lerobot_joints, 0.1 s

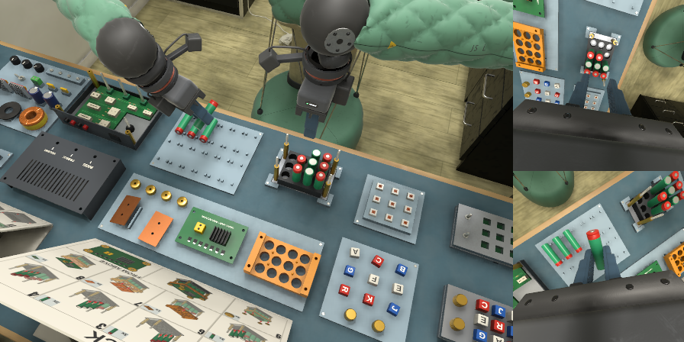R joints 104 39 -96 99 -55 80 -103, 740 -63 128, -25 35 -90, 35 90 26, 17. L joints 105 44 -87 108 104 -99 156, 722 156 186, 1 0 -100, -100 -1 -1, 32. Torso joints 456. Base. Camera 1134 222 698, -47 -21 -86, -38 93 -1
{"right_j1.pos": 104.5, "right_j2.pos": 38.8, "right_j3.pos": -96.2, "right_j4.pos": 99.5, "right_j5.pos": -55.2, "right_j6.pos": 80.3, "right_j7.pos": -103.3, "right_grip.pos": 15, "left_j1.pos": 105.5, "left_j2.pos": 43.6, "left_j3.pos": -87.3, "left_j4.pos": 107.6, "left_j5.pos": 104.1, "left_j6.pos": -98.6, "left_j7.pos": 155.6, "left_grip.pos": 29, "t1.pos": 456.3, "forward.pos": 0.0, "left.pos": 0.0, "turn_left.pos": 0.0}

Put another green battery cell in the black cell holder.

{"right_j1.pos": 101.5, "right_j2.pos": 39.6, "right_j3.pos": -93.7, "right_j4.pos": 99.2, "right_j5.pos": -49.1, "right_j6.pos": 75.7, "right_j7.pos": -98.3, "right_grip.pos": 0, "left_j1.pos": 105.6, "left_j2.pos": 43.5, "left_j3.pos": -87.2, "left_j4.pos": 107.4, "left_j5.pos": 104.3, "left_j6.pos": -98.8, "left_j7.pos": 155.6, "left_grip.pos": 29, "t1.pos": 456.3, "forward.pos": -0.1, "left.pos": 0.1, "turn_left.pos": 0.0}
